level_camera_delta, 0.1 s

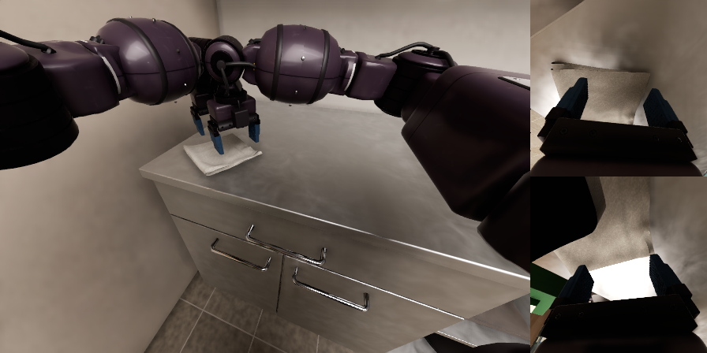R -72 205 409, 1 100 8, 84 -5 54, 88. L -148 206 519, -2 99 13, 83 -5 55, 88. Camera 1165, 0 62 79, 100 0 0

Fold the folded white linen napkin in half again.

R502499499500500500501 L500499498499500500500
